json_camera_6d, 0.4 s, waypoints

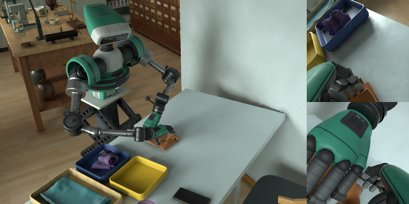R 59 198 1811, 38 61 69, 61 -73 31, 76, tips 15 1 125, 21 92 125, 4 92 125, -13 92 122, -27 94 107. L -14 185 1876, 10 86 51, 69 -43 58, 35, tips 15 -23 124, 21 -72 125, 4 -73 125, -12 -72 121, -27 -74 109. Base. Camera 1075, -6 -88 -47
{"right": {"position": [0.059, 0.198, 1.811], "rotation": [-0.697, -0.305, 0.649, 0.610, -0.728, 0.312], "gripper": 0.076, "thumb": [0.015, 0.001, 0.125], "index": [0.021, 0.092, 0.125], "middle": [0.004, 0.092, 0.125], "ring": [-0.013, 0.092, 0.122], "little": [-0.027, 0.094, 0.107]}, "left": {"position": [-0.014, 0.185, 1.876], "rotation": [-0.715, -0.293, 0.635, 0.692, -0.428, 0.582], "gripper": 0.035, "thumb": [0.015, -0.023, 0.124], "index": [0.021, -0.072, 0.125], "middle": [0.004, -0.073, 0.125], "ring": [-0.012, -0.072, 0.121], "little": [-0.027, -0.074, 0.109]}, "base": [0.000, 0.000, 0.000]}

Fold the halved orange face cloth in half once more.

{"right": {"position": [0.059, 0.198, 1.811], "rotation": [-0.702, -0.298, 0.647, 0.607, -0.726, 0.324], "gripper": 0.076, "thumb": [0.016, 0.000, 0.125], "index": [0.021, 0.092, 0.125], "middle": [0.004, 0.092, 0.125], "ring": [-0.013, 0.093, 0.122], "little": [-0.027, 0.094, 0.107]}, "left": {"position": [-0.010, 0.183, 1.879], "rotation": [-0.715, -0.293, 0.635, 0.699, -0.300, 0.649], "gripper": 0.004, "thumb": [0.017, -0.046, 0.119], "index": [0.021, -0.060, 0.123], "middle": [0.004, -0.067, 0.123], "ring": [-0.012, -0.067, 0.121], "little": [-0.027, -0.068, 0.109]}, "base": [0.000, 0.000, 0.000]}
